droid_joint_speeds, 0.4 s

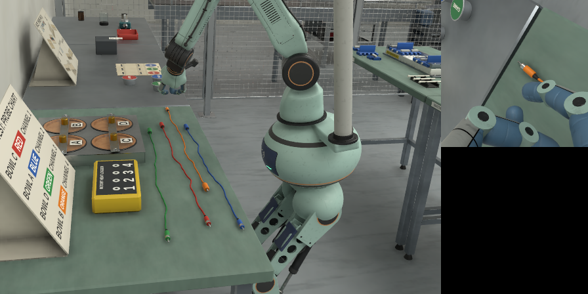R joints 19 20 126 -80 41 -37, 345 -305 105, 0 -71 -70, 2 70 -71, 26, tips 0 29 102, 15 8 147, -15 8 147. Torso joints 266. Base. Camera 641 1574 689, -24 -89 -39, -97 24 5

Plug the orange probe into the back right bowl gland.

[0.15, 0.27, -0.05, -0.43, -0.12, 0.34, 0.82, 0.000, 0.000, 0.000, 0.000, 0.000, 0.000, 0.000, 0.000, 0.000, 0.000, 0.000, 0.000, 0.000]
